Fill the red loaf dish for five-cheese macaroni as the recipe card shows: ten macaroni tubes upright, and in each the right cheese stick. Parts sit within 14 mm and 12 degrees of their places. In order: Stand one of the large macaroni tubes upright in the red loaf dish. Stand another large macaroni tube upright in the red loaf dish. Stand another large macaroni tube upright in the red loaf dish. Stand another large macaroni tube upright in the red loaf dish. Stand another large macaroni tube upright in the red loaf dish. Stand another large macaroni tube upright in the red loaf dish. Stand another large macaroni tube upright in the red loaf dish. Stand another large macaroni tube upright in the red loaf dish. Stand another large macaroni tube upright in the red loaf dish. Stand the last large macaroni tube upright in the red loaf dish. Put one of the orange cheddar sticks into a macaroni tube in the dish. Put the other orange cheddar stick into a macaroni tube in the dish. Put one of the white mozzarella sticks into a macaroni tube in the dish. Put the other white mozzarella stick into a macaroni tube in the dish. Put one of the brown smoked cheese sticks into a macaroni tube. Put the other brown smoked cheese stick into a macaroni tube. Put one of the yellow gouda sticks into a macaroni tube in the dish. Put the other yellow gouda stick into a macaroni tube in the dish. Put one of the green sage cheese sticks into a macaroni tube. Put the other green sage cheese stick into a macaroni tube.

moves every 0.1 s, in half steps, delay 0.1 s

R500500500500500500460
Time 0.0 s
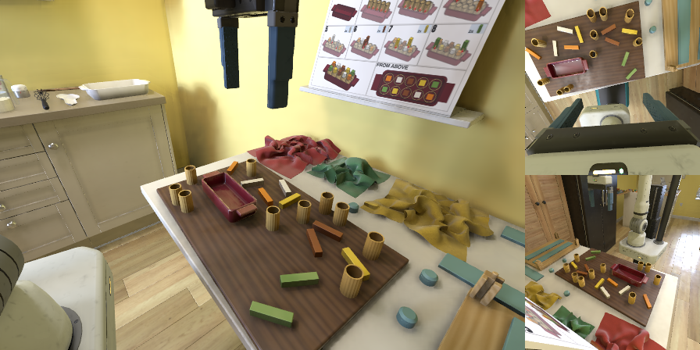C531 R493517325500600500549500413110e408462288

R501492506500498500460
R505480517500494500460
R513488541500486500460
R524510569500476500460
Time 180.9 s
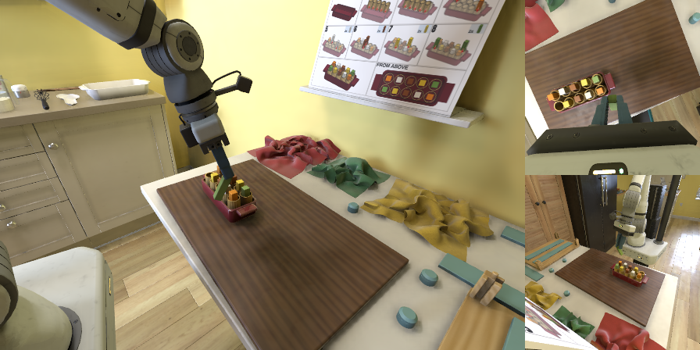C531 R477562360537592513537499407015e407462287

R443496612521474461500
R449500601520478469500
R459504582516482477500
R466508565513486482500
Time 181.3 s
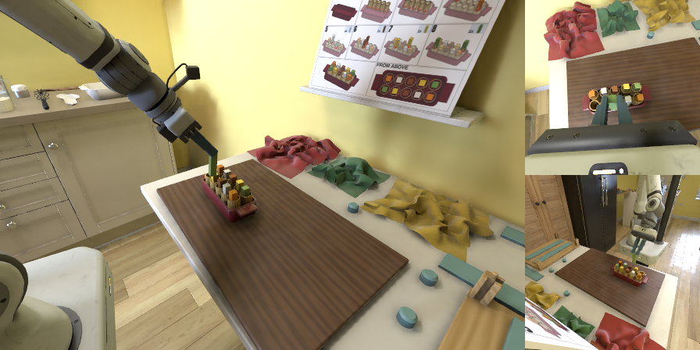C531 R467561379554578531551499414015e409462289

R480512543508492489500
R489512525505496495500
R498506510
hold
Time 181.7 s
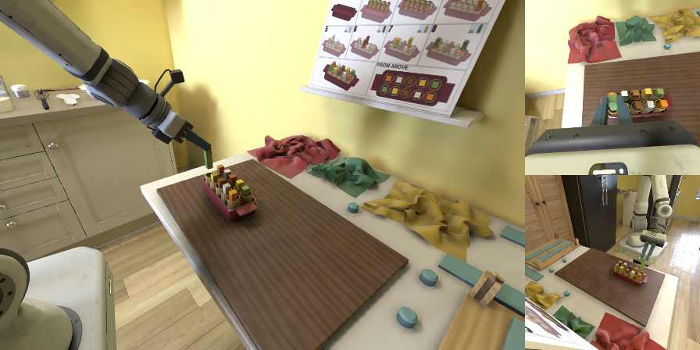C531 R462563389558571540557500418015e410462295

hold
hold
hold
R500508500500500498500
R502518502
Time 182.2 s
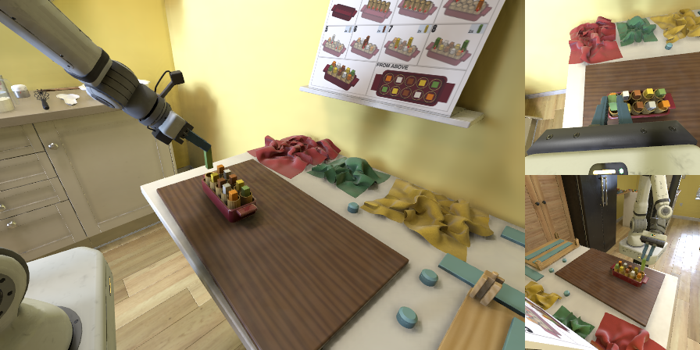C531 R462563390558571541557500418015e410462296

R502524502498500498500
R500526500
R500528498
R500532500
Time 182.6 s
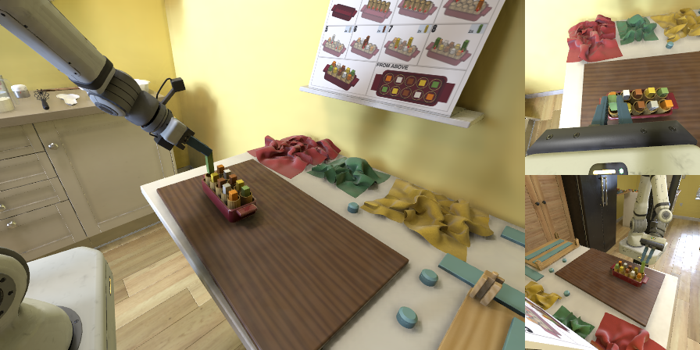C531 R462568390559570540557499418015e411463301

R502538500
R500542500
R500538500
R500532500
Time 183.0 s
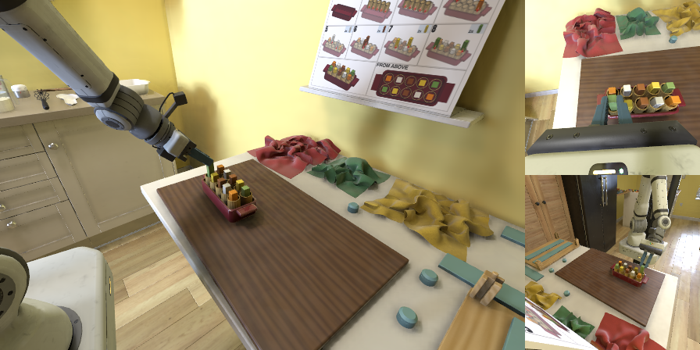C531 R462576390559570540557499418015e413464308

R500524500
R500516500
R500508500
R500504500
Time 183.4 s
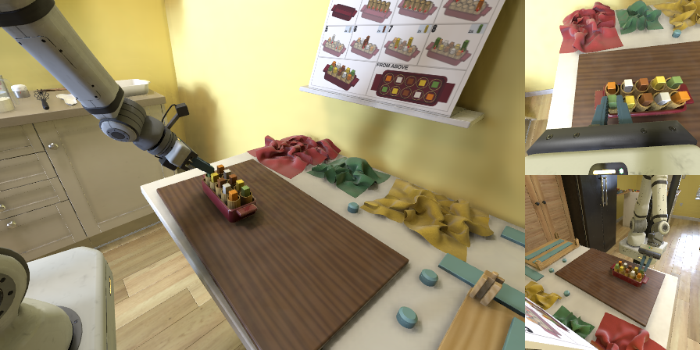C531 R462580390559570540557499418015e414464312

hold
hold
hold
R500500500500500500515
R500500500500500500506
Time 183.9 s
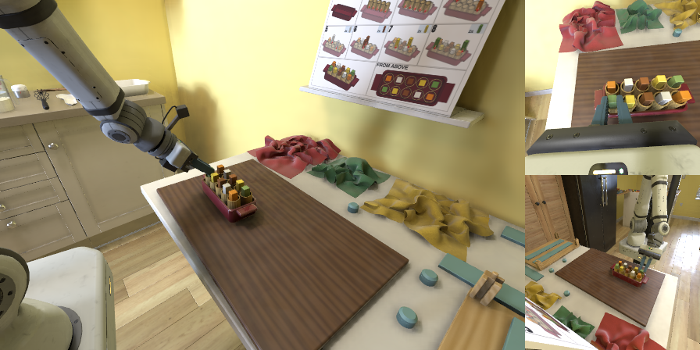C531 R462581390559570540557499418015e414465312

hold
hold
hold
hold
R500486498
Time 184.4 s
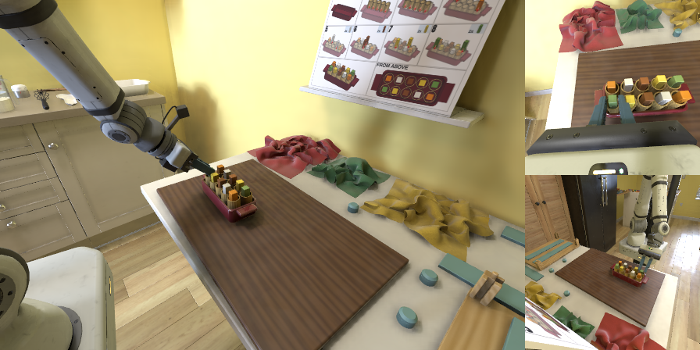C531 R462581390559570540557499418021e414465312

R500472498
R498460498
R500460500
R500474502
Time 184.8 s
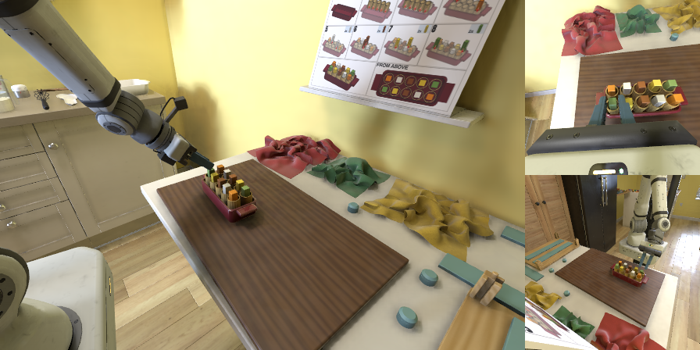C531 R462575389559570540557499418021e413464308

R500490500
hold
hold
hold
R500486498500500502540
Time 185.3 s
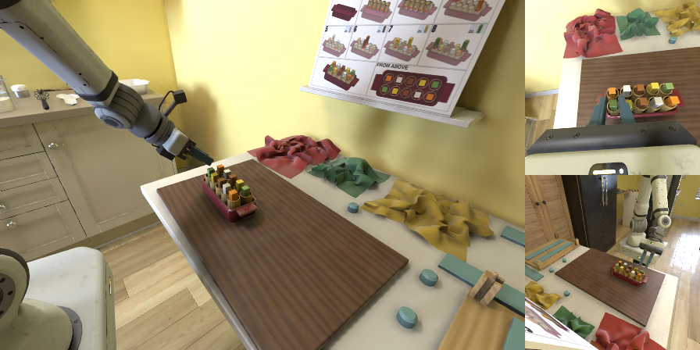C531 R462573390559570540557499418021e412463305

R499470494497500508540
R491454482491502515540
R483450472486502520540
R473450461481500527540
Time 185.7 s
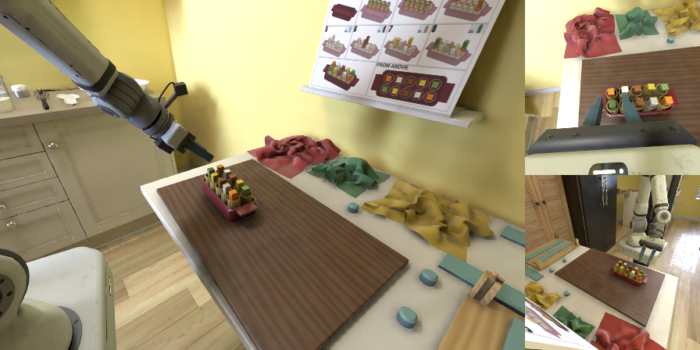C531 R461566387554575537556500417043e410462295

R468452454480498531540
R462456451480498531540
R464464449483500525540
R471474460487500518535
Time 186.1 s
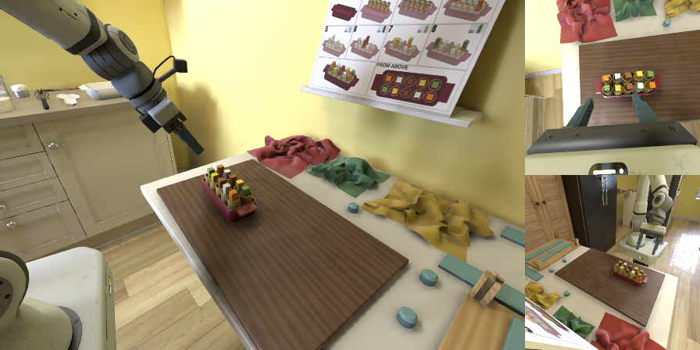C531 R456558379540587528557500418075e407462285

R481484472492500511500
hold
R499498496
R500500498500500502500
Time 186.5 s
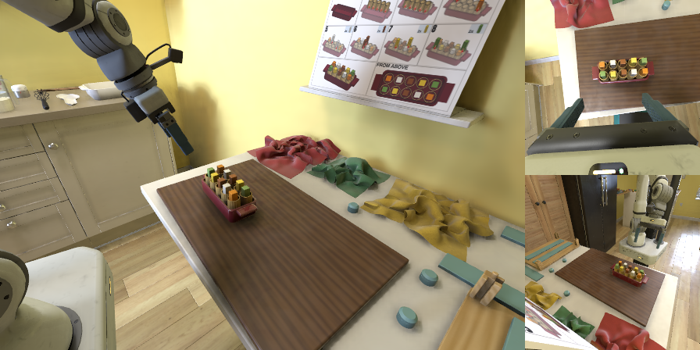C531 R451554373532592523557500418110e405462279

hold
hold
hold
hold
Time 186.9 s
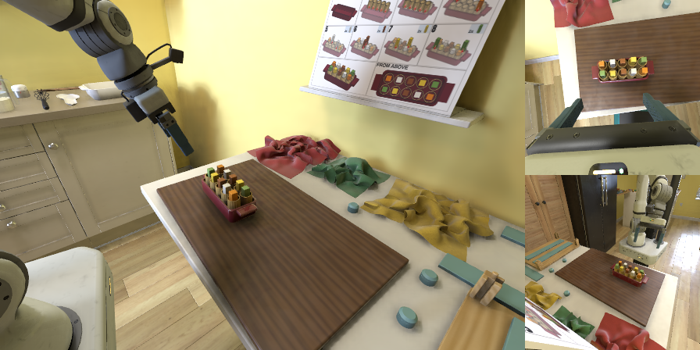C531 R451554373532592523557501418110e405462279

hold
hold
hold
hold
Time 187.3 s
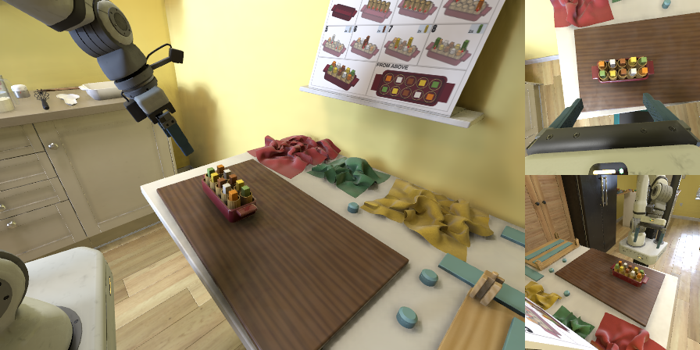C531 R451554373532592523557501418110e405462279

hold
hold
hold
hold
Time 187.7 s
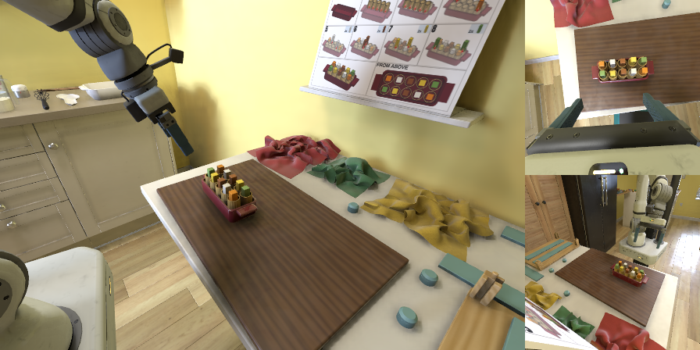C531 R451554373532592523557501418110e405462279

done
